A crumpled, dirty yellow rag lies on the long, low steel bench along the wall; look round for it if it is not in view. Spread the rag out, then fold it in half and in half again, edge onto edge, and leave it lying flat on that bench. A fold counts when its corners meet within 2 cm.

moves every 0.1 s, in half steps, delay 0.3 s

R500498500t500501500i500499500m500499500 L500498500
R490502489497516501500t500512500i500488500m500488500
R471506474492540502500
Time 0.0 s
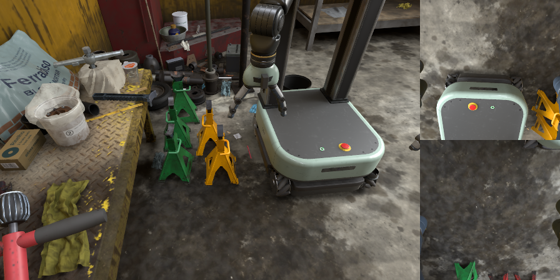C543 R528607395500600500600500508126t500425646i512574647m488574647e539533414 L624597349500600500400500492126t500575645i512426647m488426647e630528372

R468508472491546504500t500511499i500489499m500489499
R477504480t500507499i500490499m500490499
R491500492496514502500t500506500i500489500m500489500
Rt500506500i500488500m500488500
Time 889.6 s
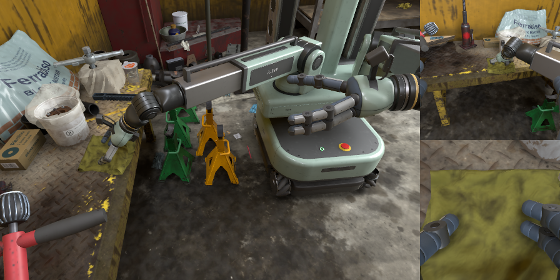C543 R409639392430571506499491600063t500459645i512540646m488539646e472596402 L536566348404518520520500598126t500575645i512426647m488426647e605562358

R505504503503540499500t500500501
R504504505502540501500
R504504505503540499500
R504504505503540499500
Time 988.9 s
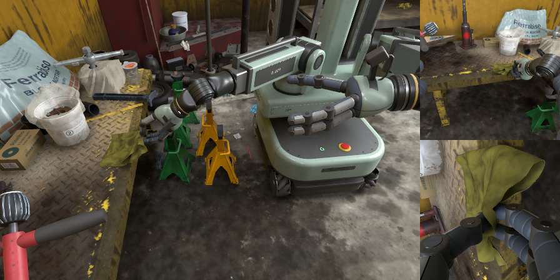C543 R440633401421561493561579505000t500494646i512506648m488505647e508597421 L536566348404518520520500598126t500575645i512426647m488426647e605562358

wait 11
R496490500502500489500
R491482499500500479500
R487476499503500471500
R485474498502500469500
R485474498503500467500
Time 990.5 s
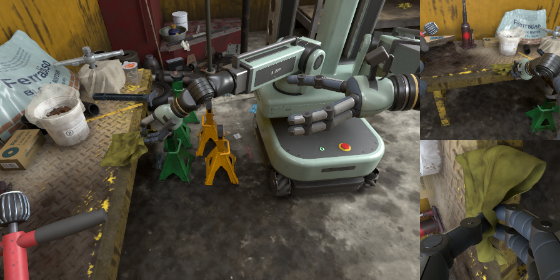C543 R440633401422563494563578505000t500494646i512506648m488505647e508596420 L536566348404518520520500598126t500575645i512426647m488426647e605562358

R486474496502500469500
R481476496502500469500
R479478497502500469500
R477482496503498467500
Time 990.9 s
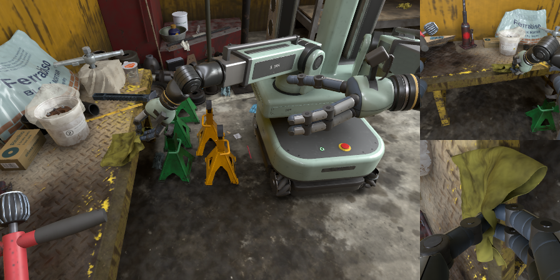C543 R438629401434575495575566506000t500494646i512506648m488505647e499587419 L536566348404518520520500598126t500575645i512426647m488426647e605562358

R474482497503498467500
R475482495502500469500
R474484497502500469500
R474486497502500469500
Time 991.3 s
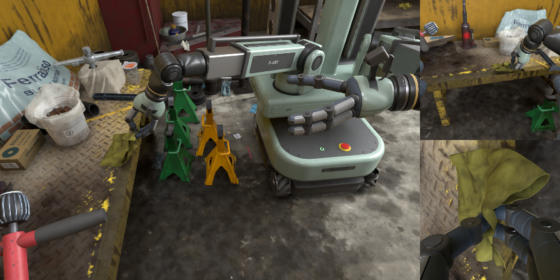C543 R435626400449586496586551507000t500494646i512506648m488505647e487579416 L536566348404518520520500598126t500575645i512426647m488426647e605562358

R473490496503500471500
R473492496503500471500
R473494496503500471500
R473494496503500471500
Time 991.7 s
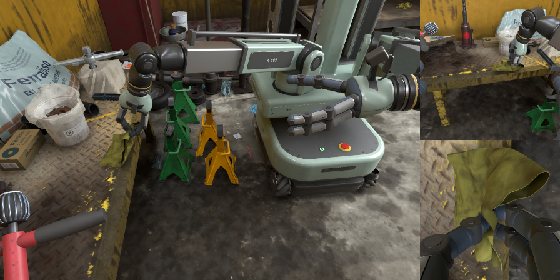C543 R431624400466594497594534508000t500494646i512506648m488505647e473573414 L536566348404518520520500598126t500575645i512426647m488426647e605562358

R474494497502500473500
R480496498501500482500
hold
hold
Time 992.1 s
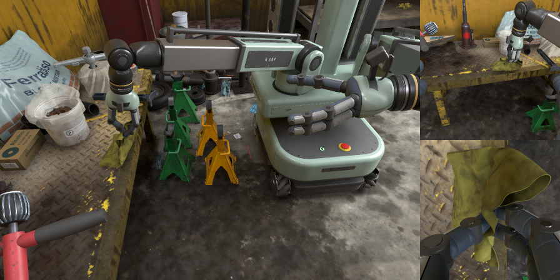C543 R427624399482598498598518508000t500494646i512506648m488505647e460570411 L536566348404518520520500598126t500575645i512426647m488426647e605562358

hold
hold
hold
hold
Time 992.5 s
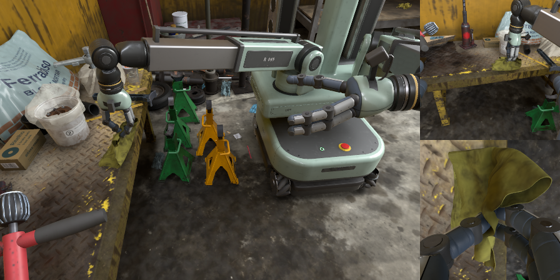C543 R425624399490599499599510508000t500494646i512506648m488505647e453569410 L536566348404518520520500598126t500575645i512426647m488426647e605562358

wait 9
R492500498499500497500
R481502496500500496500
R474504494500500496500
R472506493500500496500
R475510495
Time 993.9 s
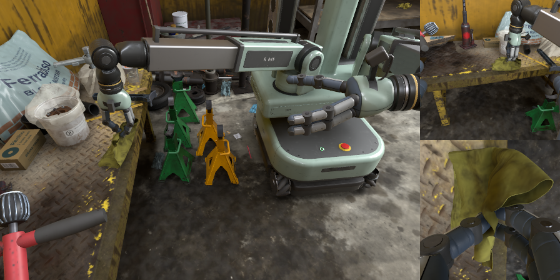C543 R424624399490600499599510508000t500494646i512506648m488505647e452569410 L536566348404518520520500598126t500575645i512426647m488426647e605562358

R477514496501500503500
R479518497499500506500
R481518496499500509500
R488512497
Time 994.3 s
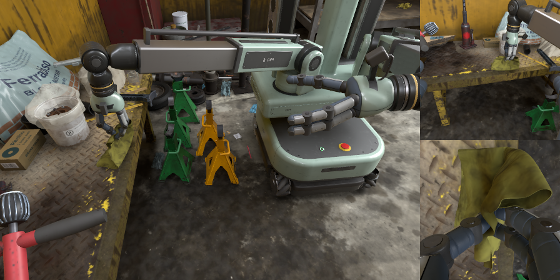C543 R420625397493600499599507508000t500494646i512506648m488505647e446570409 L536566348404518520520500598126t500575645i512426647m488426647e605562358

hold
hold
hold
hold
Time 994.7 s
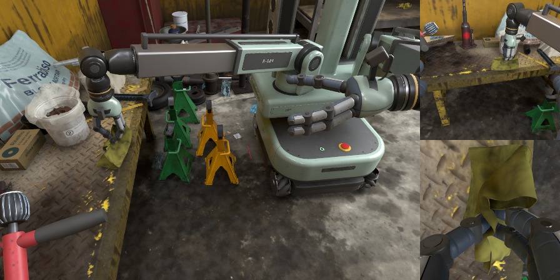C543 R416629397489599499599511508000t500494646i512506648m488505647e445573408 L536566348404518520520500598126t500575645i512426647m488426647e605562358

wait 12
R497502498499500502500
R492506498500500504500
R489510496499500506500
R489512496
R489512496500500504500
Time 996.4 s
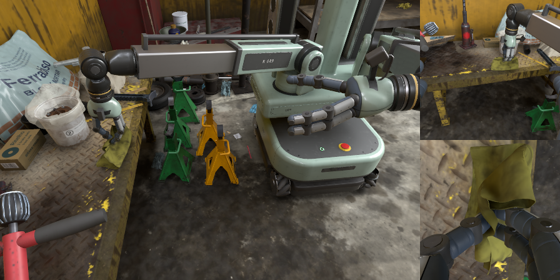C543 R416629397489599499599511508000t500494646i512506648m488505647e445573408 L536566348404518520520500598126t500575645i512426647m488426647e605562358

R490512497500500504500
R492512498500500504500
R494512499
R496508500
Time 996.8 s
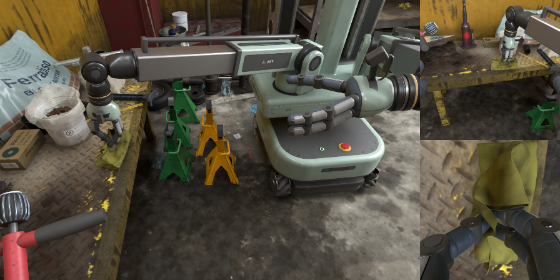C543 R414631396486599498599514508000t500494646i512506648m488505647e445575408 L536566348404518520520500598126t500575645i512426647m488426647e605562358

hold
hold
hold
hold
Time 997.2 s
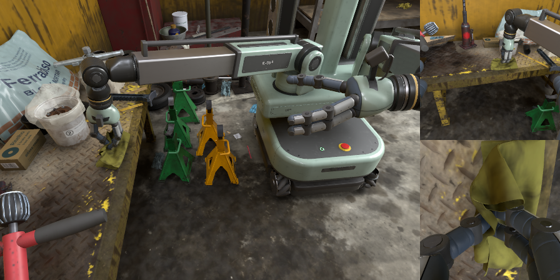C543 R412634396484599498598516508000t500494646i512506648m488505647e444577408 L536566348404518520520500598126t500575645i512426647m488426647e605562358

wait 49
R501502498
R501506498
R501508498
R500510500
R502514501
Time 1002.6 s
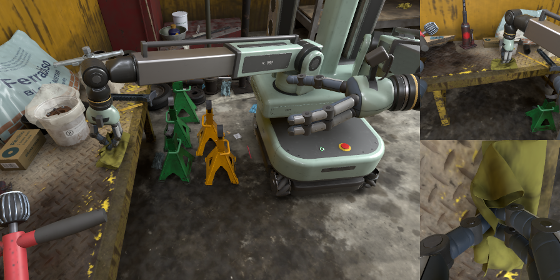C543 R412634396484599498598516508000t500494646i512506648m488505647e444578408 L536566348404518520520500598126t500575645i512426647m488426647e605562358

R504516500
R504512500
hold
hold
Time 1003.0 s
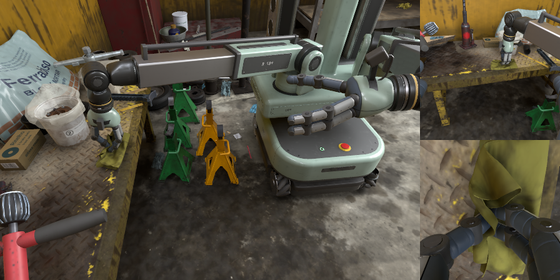C543 R412637396484599498598516508000t500494646i512506648m488505647e444580408 L536566348404518520520500598126t500575645i512426647m488426647e605562358

hold
hold
R500498500
hold
hold
R500500500
R500504500
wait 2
Rt500514492
Rt500493498
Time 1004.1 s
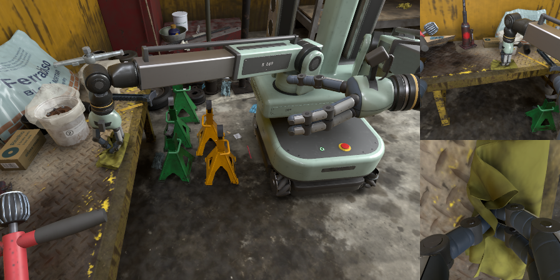C543 R412638396484599498598516508000t500494646i512506648m488505647e445581408 L536566348404518520520500598126t500575645i512426647m488426647e605562358

Rt500492499
Rt500491499
Rt500488500m500490494
Rt500488500
Rt500487500
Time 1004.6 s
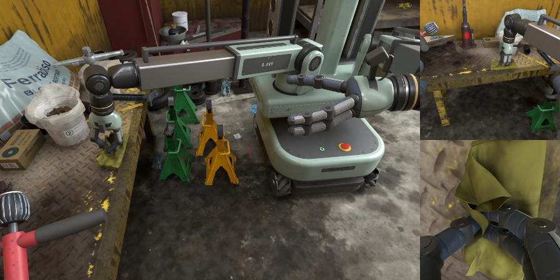C543 R412639396484599498598516508000t500483646i512496644m488495643e444582408 L536566348404518520520500598126t500575645i512426647m488426647e605562358

Rt500486499
Rt500487499
hold
hold
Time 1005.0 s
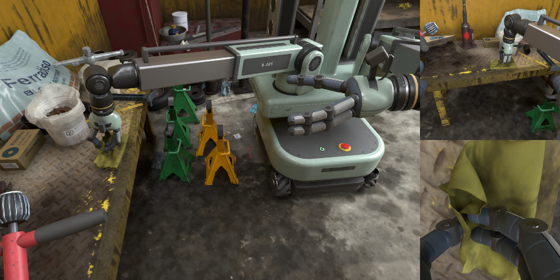C543 R412639396484599498598516508001t500469646i512487638m488487638e444582408 L536566348404518520520500598126t500575645i512426647m488426647e605562358

hold
hold
R501488503
R501478505
R500470507
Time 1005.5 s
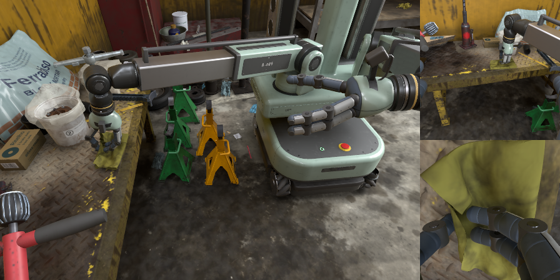C543 R412639396484599498598516508012t500458645i512487638m488487638e444582408 L536566348404518520520500598126t500575645i512426647m488426647e605562358

R500468507
R501476505
hold
hold
